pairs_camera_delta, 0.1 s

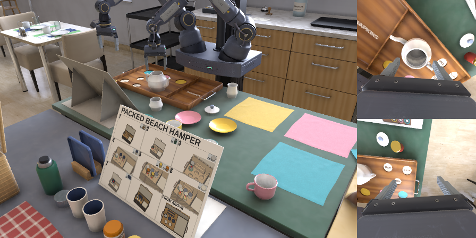R -407 -418 1691, 3 86 51, -87 -22 43, 110. L -123 -284 1603, 3 86 51, -100 2 4, 88. Base. Camera 711, -3 -86 -51

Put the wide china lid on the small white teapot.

R: rotation rx=+0.1 ry=+0.0 rz=+0.0 | L: position x=+7 y=-21 z=-22 rotation rx=+0.0 ry=+0.5 rz=+0.2 grip=-4 | base forward=+0 left=+0 turn_left=+0.0
